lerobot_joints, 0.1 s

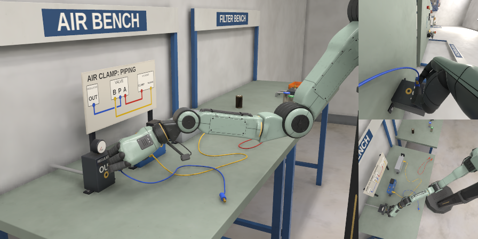R joints -92 31 69 5 -34 -71, 64 805 77, 48 68 -55, -79 61 6, 3, tips 23 39 128, 25 67 131, 8 54 76, -13 51 68. Torso joints 625. Base. Camera -975 743 500, 96 -13 -26, -14 -99 -2
{"j1.pos": -92.2, "j2.pos": 30.8, "j3.pos": 69.4, "j4.pos": 5.4, "j5.pos": -34.4, "j6.pos": -71.3, "grip.pos": 2, "thumb_x.pos": 22.8, "thumb_y.pos": 38.9, "thumb_z.pos": 128.3, "index_x.pos": 24.6, "index_y.pos": 66.9, "index_z.pos": 130.7, "middle_x.pos": 8.0, "middle_y.pos": 54.2, "middle_z.pos": 75.9, "ring_x.pos": -13.4, "ring_y.pos": 51.5, "ring_z.pos": 67.8, "t1.pos": 625.0, "forward.pos": 0.0, "left.pos": 0.0, "turn_left.pos": 0.0}

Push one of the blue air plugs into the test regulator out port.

{"j1.pos": -91.9, "j2.pos": 31.3, "j3.pos": 66.9, "j4.pos": 6.4, "j5.pos": -33.3, "j6.pos": -72.0, "grip.pos": 0, "thumb_x.pos": 23.6, "thumb_y.pos": 48.0, "thumb_z.pos": 124.3, "index_x.pos": 26.7, "index_y.pos": 56.8, "index_z.pos": 124.7, "middle_x.pos": 8.0, "middle_y.pos": 53.8, "middle_z.pos": 76.1, "ring_x.pos": -13.3, "ring_y.pos": 50.6, "ring_z.pos": 68.3, "t1.pos": 624.9, "forward.pos": 0.2, "left.pos": 0.0, "turn_left.pos": 0.0}
